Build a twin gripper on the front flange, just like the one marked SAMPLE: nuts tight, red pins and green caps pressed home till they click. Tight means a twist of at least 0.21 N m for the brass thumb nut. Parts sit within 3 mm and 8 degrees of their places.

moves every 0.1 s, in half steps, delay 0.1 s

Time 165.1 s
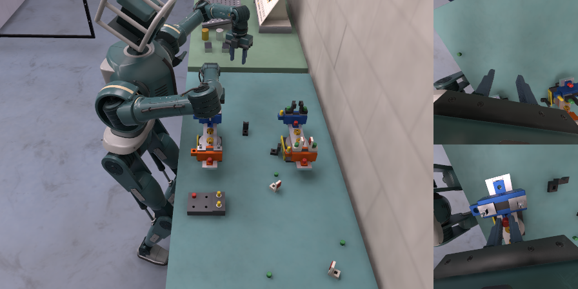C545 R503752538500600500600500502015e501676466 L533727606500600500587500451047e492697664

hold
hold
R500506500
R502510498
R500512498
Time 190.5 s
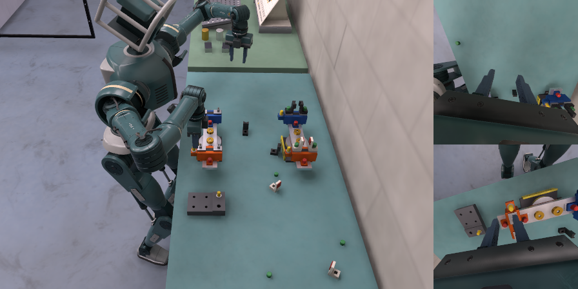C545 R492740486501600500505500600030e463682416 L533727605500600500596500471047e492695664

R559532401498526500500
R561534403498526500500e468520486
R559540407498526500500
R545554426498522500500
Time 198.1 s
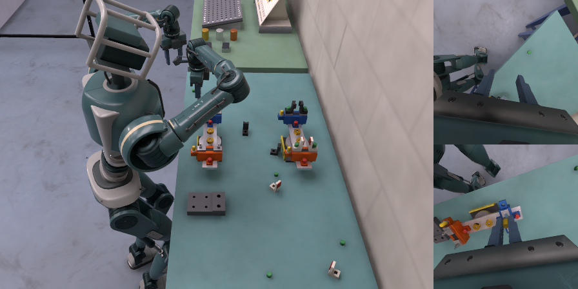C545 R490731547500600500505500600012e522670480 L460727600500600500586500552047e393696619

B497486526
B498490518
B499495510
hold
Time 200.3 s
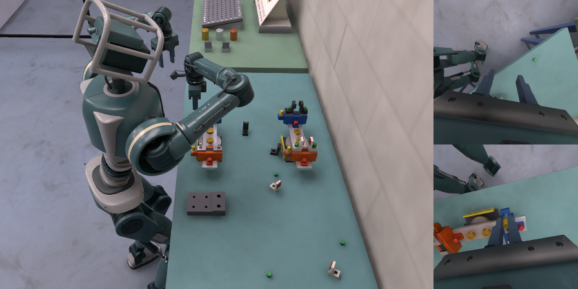C545 R487745546500600500497500600012e526676483 L454727596500600500575500566047e384695609

R500502500
R500504500
R500506500
R500508498
R500508498
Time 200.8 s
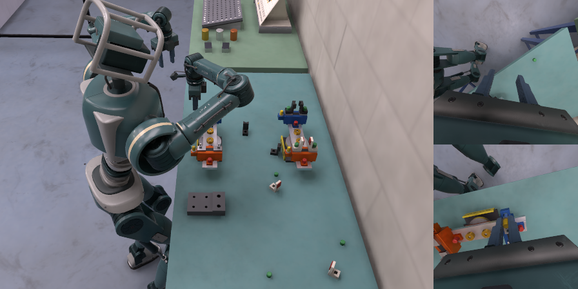C545 R487746546500600500497500600012e526677483 L454727597500600500575500566047e384695609

R500508500
hold
hold
hold
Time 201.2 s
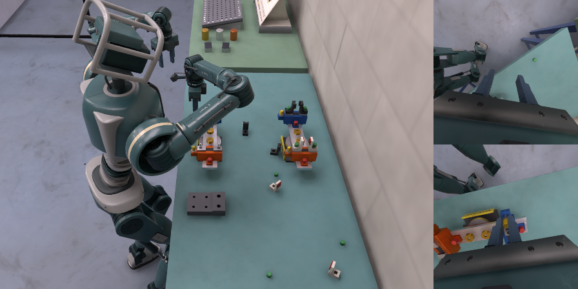C545 R487747546500600500497500600012e526678483 L454727597500600500575500566047e384695609

R500510500
R500522500
R500528500
R500524500
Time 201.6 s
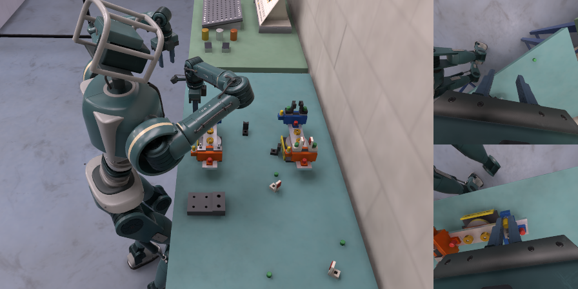C545 R487751546500600500497500600012e526679484 L454727597500600500575500566047e384695609

R500514500
R500504500
hold
hold
R500504500500500500514
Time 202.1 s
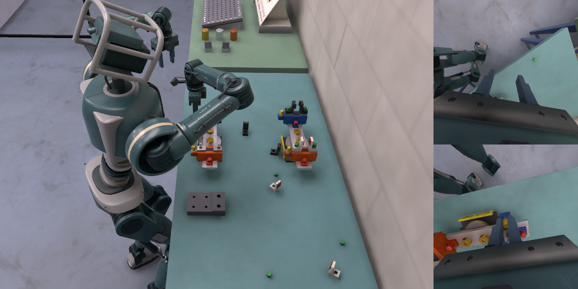C545 R487753546500600500497500600012e527680484 L454727596500600500575500566047e384695609

R500504500500500500509
hold
hold
hold
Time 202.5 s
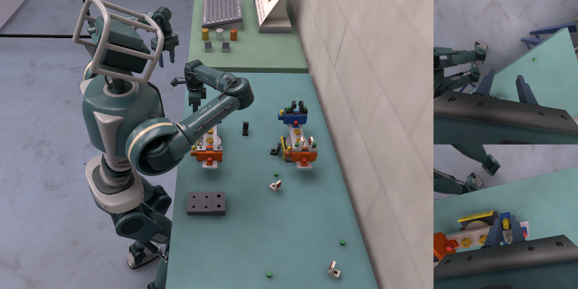C545 R487753546500600500497500600021e527680484 L454727597500600500575500566047e384695609

hold
R500484500500500500525 L500500500500494500500
R502464498 L500500500500488500500
R508440488500502500500 L498500500500484500500
R518428474500504500500 L498500500500486500500
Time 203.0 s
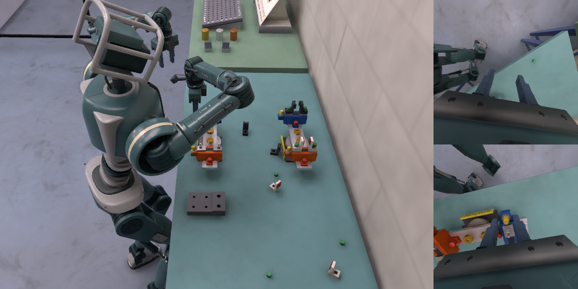C545 R488748545500600500498500600037e527679483 L454727597500600500571500571047e384695609

R540448446500506500500e527464434 L500500500500492500500
R559478419500508500500
R569496405498510500500
R571504401498510500500
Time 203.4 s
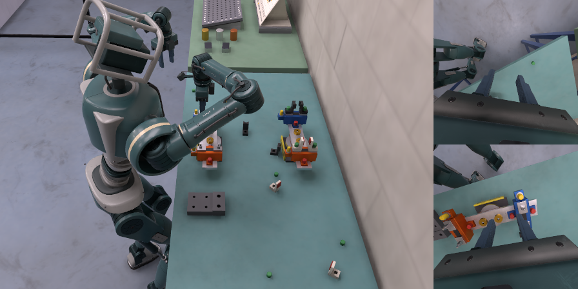C545 R498738532500600501503499600046e532672469 L454727597500600500567500574047e384696609

R569508401500508500500
R571510399498508500500e523510378
R573510399498510500500e511510378
R571510399498510500500
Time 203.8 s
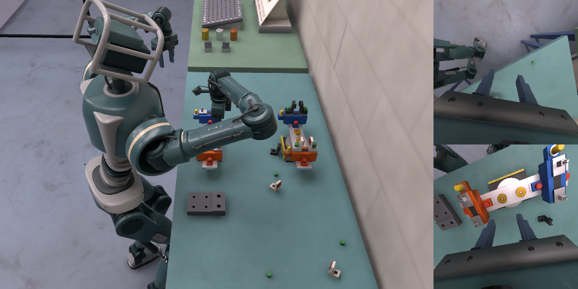C545 R513740510500600501510499600046e540674443 L454727597500600500567500574047e384696609

R571510399498508500500
R571508401498508500500
R571508401498510500500
R573510401498510498500e465532394
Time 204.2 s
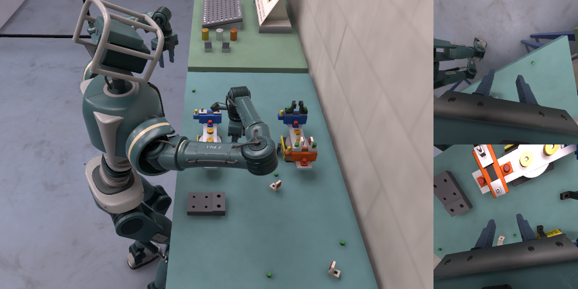C545 R529742487500600501517499599046e539680416 L454727597500600500567500574047e384695609

R571510401498510498500e459530406
R571508401500510500500e453534412
R573508399500508500500
R573508401498508500500
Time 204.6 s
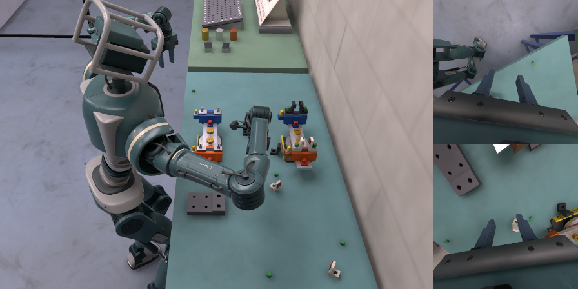C545 R547744463500600502524498597046e527690389 L454727597500600500567500574047e384696609

R573510401498510498500
R571510401498510498500
R571508399498510500500
R573508401498510500500
